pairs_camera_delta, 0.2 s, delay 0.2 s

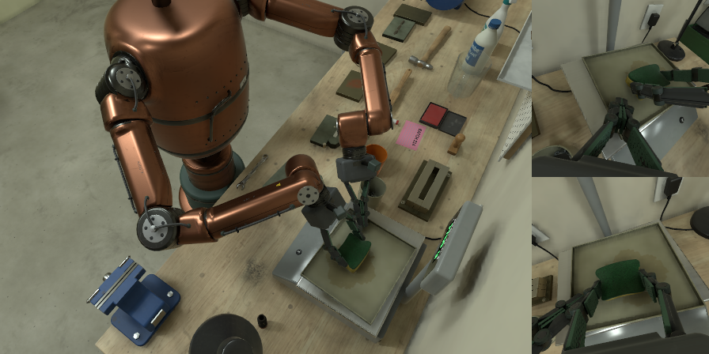R 224 188 998, 52 74 42, -61 67 -42, 79. L 270 120 1050, 16 96 21, -98 18 -8, 0. Camera 1979, -4 -56 -83

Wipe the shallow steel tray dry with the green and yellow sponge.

R: position x=-11 y=+29 z=-14 rotation rx=+0.3 ry=-0.5 rz=+0.4 grip=-2 | L: position x=+3 y=+3 z=+6 rotation rx=+0.6 ry=-0.1 rz=-0.3
